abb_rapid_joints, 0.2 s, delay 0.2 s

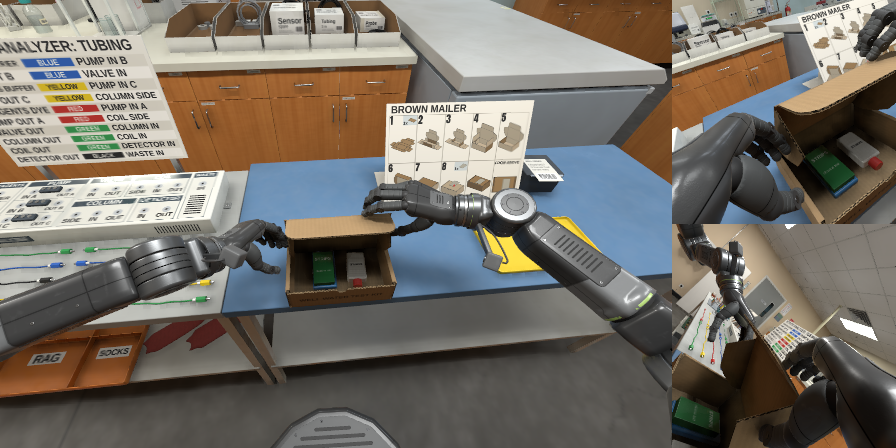R joints 36 53 -40 103 131 -42 -79, 458 -117 991, 28 66 -69, 8 70 71, 70, tips 15 5 124, 21 90 125, 4 90 125, -12 90 121, -27 88 109. L joints 51 58 -66 130 34 -49 74, 420 97 940, 10 -47 -88, -96 18 -21, 41, tips 15 -19 125, 21 -75 125, 4 -75 125, -13 -76 121, -27 -77 110. Torso joints 307. Base. Head -3 46. Camera 86 -4 1397, 67 -3 -74, -5 -100 0
T_ROB_R: MoveAbsJ [36.3,52.9,-39.5,103.1,131.4,-42.5,-78.5], vmax, fine, tool0;
T_ROB_R: g_MoveTo 69.5;
T_ROB_R: Set_thumb [15.2,5.2,124.3];
T_ROB_R: Set_index [20.7,89.5,125.5];
T_ROB_R: Set_middle [4.2,89.8,125.0];
T_ROB_R: Set_ring [-12.4,89.8,121.3];
T_ROB_R: Set_little [-26.7,88.0,109.5];
T_ROB_L: MoveAbsJ [50.9,57.9,-65.8,130.0,33.6,-48.5,74.0], vmax, fine, tool0;
T_ROB_L: g_MoveTo 41.2;
T_ROB_L: Set_thumb [15.2,-18.5,124.5];
T_ROB_L: Set_index [21.2,-74.9,125.3];
T_ROB_L: Set_middle [4.5,-74.6,125.2];
T_ROB_L: Set_ring [-12.6,-75.7,121.4];
T_ROB_L: Set_little [-27.0,-76.9,109.6];
Set_torso [307.2];
Set_base [0.0,0.0,0.0];
Set_head [-2.8,45.9];

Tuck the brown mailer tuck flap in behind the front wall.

T_ROB_R: MoveAbsJ [34.2,52.2,-38.1,102.5,132.7,-45.5,-83.0], vmax, fine, tool0;
T_ROB_R: g_MoveTo 69.6;
T_ROB_R: Set_thumb [16.3,5.6,124.4];
T_ROB_R: Set_index [20.7,89.6,125.5];
T_ROB_R: Set_middle [4.2,90.0,125.0];
T_ROB_R: Set_ring [-12.4,90.4,121.3];
T_ROB_R: Set_little [-27.7,91.4,108.0];
T_ROB_L: MoveAbsJ [49.5,58.0,-65.9,130.6,31.8,-48.4,74.7], vmax, fine, tool0;
T_ROB_L: g_MoveTo 41.7;
T_ROB_L: Set_thumb [15.3,-18.4,124.5];
T_ROB_L: Set_index [21.1,-75.4,125.4];
T_ROB_L: Set_ring [-12.6,-75.8,121.3];
T_ROB_L: Set_little [-26.9,-77.1,109.6];
Set_head [-3.0,45.8];
